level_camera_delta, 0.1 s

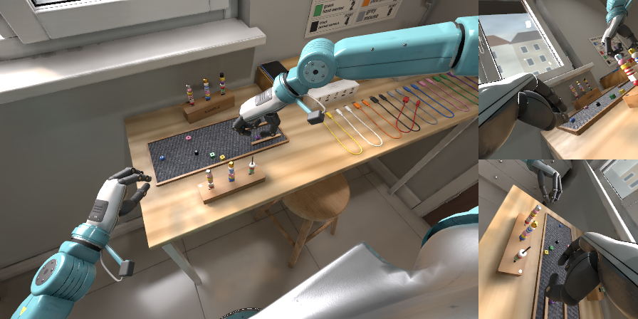R 41 424 392, 3 100 8, -100 3 7, 10, tips 18 29 107, 17 65 108, 6 43 74. L -223 467 280, 32 59 74, 0 79 -62, 2, tips 15 -38 124, 21 -55 125, 4 -56 125. Base. Camera 522, 0 80 60, 100 0 0

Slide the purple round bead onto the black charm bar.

R503505522497482501501t500500500i500500500m500500500 L500500500500500500499t500500500i500500500m500500500 B500500500
